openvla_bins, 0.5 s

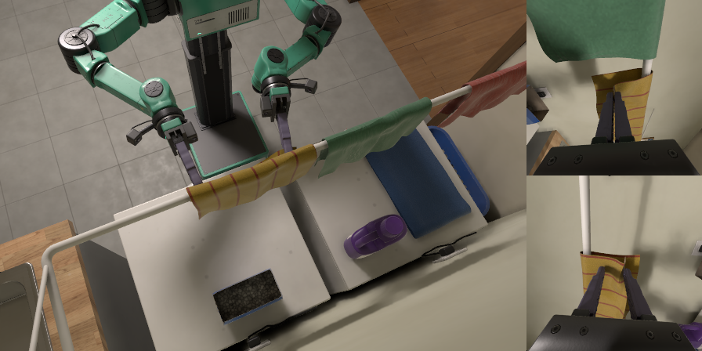R -131 18 789, 44 84 -32, -4 37 93, 34. L 53 -50 832, 15 92 -36, 4 -37 -93, 2. Camera 2245, 6 -34 -94

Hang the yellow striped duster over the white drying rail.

123 117 131 128 127 129 135 128 128 128 128 128 128 0
